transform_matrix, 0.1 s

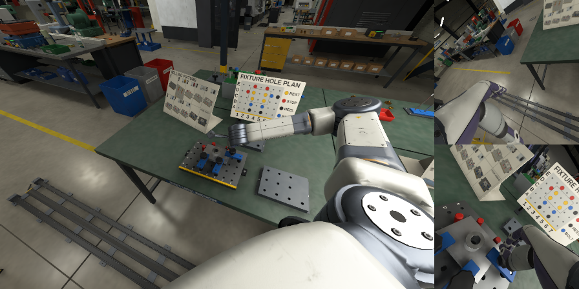R 511 -323 953, 1 0 -100, 82 -57 1, 0, tips 30 55 114, 23 57 124, 7 62 124, -10 43 56, -22 42 51. L 415 464 1215, 0 0 -100, -100 0 0, 96, tips 15 12 123, 21 -106 124, 4 -106 125, -13 -107 122, -28 -104 102. Base. Head -28 47. Camera 124 -37 1492, 61 -32 -73, -47 -88 0
right matrix: 0.572 0.820 0.008 0.511 0.820 -0.572 0.002 -0.323 0.006 0.006 -1.000 0.953; gripper: 0.000; thumb: 0.030 0.055 0.114; index: 0.023 0.057 0.124; middle: 0.007 0.062 0.124; ring: -0.010 0.043 0.056; little: -0.022 0.042 0.051
left matrix: 0.000 -1.000 -0.003 0.415 -1.000 0.000 0.000 0.464 0.000 0.003 -1.000 1.215; gripper: 0.096; thumb: 0.015 0.012 0.123; index: 0.021 -0.106 0.124; middle: 0.004 -0.106 0.125; ring: -0.013 -0.107 0.122; little: -0.028 -0.104 0.102
base: 0.000 0.000 0.000
head: -0.485 0.813

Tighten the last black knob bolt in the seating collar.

right matrix: 0.569 0.822 -0.001 0.504 0.822 -0.569 0.002 -0.322 0.001 -0.002 -1.000 0.952; thumb: 0.020 0.062 0.111; index: 0.020 0.040 0.118; middle: 0.005 0.043 0.117
left matrix: -0.001 -1.000 0.000 0.412 -1.000 0.001 0.000 0.464 0.000 0.000 -1.000 1.216
